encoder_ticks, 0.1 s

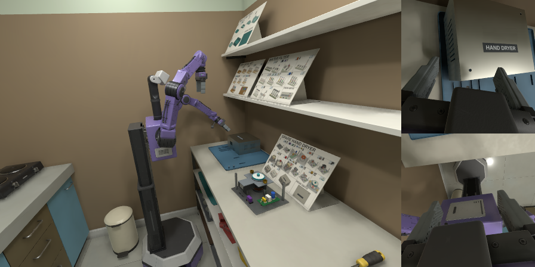R joints 167 8 51 60 57 -158 114, 359 -64 587, -4 5 -100, 0 -100 -5, 94. L joints 130 8 -8 79 77 -41 -63, 699 261 167, 58 -41 -70, -29 -91 30, 94. Torso joints 786. Base. Camera -2 -1293 682, 25 92 -30, 95 -29 -8
3950,2135,2634,2734,2693,245,3341,94,3528,2139,1958,2948,2928,1585,1329,94,786,0,0,2048

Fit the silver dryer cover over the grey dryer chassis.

3886,2124,2618,2723,2636,394,3223,94,3528,2139,1958,2948,2929,1585,1329,94,786,0,0,2048
